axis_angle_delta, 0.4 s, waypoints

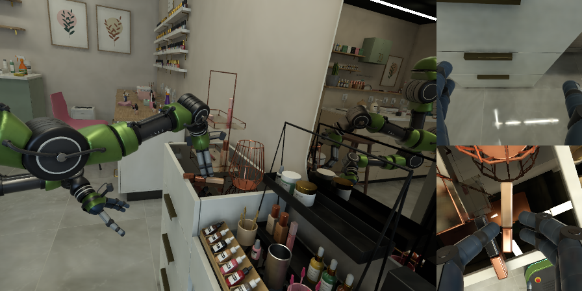R 772 115 900, 28 -9 -96, -29 -96 0, 23, tips 0 -20 145, 12 19 146, -12 19 146. L 502 227 674, 76 -5 -65, -8 -100 -2, 126, tips 0 75 145, 12 -74 147, -12 -74 147. Camera 503 -580 1231, 38 88 -30, 93 -36 11

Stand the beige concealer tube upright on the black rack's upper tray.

right position: 0.1 0.3 -0.2; rotation: 0.25 0.23 -0.94 0.8; gripper: 2.3; thumb: 0.0 0.0 0.0; index: 0.0 0.1 0.0; middle: 0.0 0.1 0.0
left position: 0.0 0.0 0.0; rotation: 0.64 -0.74 0.19 0.1
